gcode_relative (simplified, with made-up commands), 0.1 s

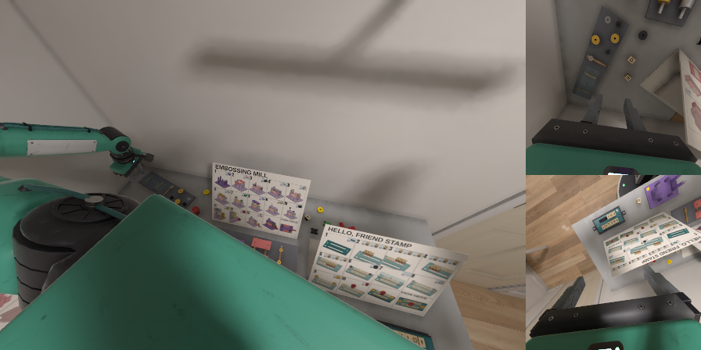R 406 -409 494, 0 0 -100, 0 100 0, 110. L 265 726 236, -6 20 -98, -96 -29 0, 40. Base. Head 29 52. Camera 119 37 824, 54 30 -78, 48 -88 0

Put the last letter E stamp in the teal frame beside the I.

T2 G91 G1 X0.2 Y0.2 Z-5.9 A1.2 B0.4 C3.4 S40.0
